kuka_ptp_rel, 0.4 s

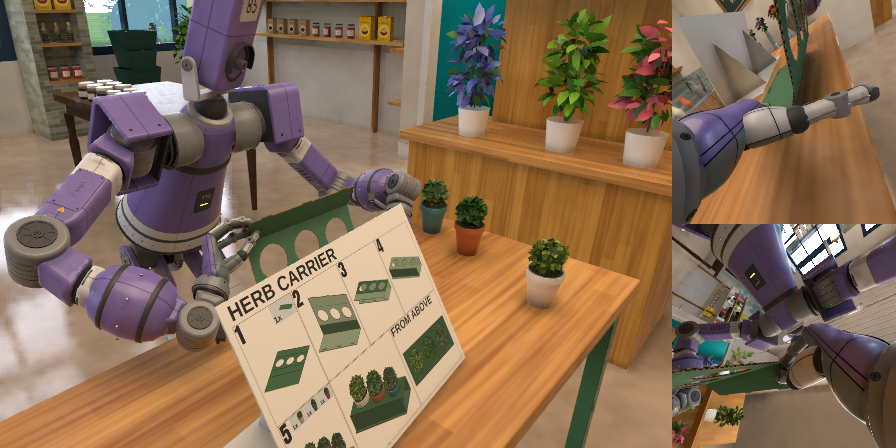R joints 89 61 -85 96 8 94 -17, 375 -118 172, 13 94 31, -94 1 35, 0, tips 16 42 124, 21 53 125, 3 53 124, -13 52 122. L joints 40 41 -2 110 78 -78 -46, 461 214 -14, 9 -15 -98, -43 89 -17, 96, tips 120 -12 54, 24 -130 110, 4 -139 114, -16 -132 110. Torso joints 359. Base. Camera 1099 -691 588, -61 69 -40, 75 66 1

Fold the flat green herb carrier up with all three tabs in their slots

R: PTP_REL {A1 0.80, A2 -1.86, A3 -3.96, A4 -3.30, A5 16.79, A6 -5.02, A7 18.70}
R: SET_ring({ring_x -0.1, ring_y -1.4, ring_z -1.1})
L: GRIP(92.2)
L: SET_index({index_x 1.0, index_y 0.4, index_z 0.4})
L: SET_middle({middle_x 1.8, middle_y -3.1, middle_z 0.2})
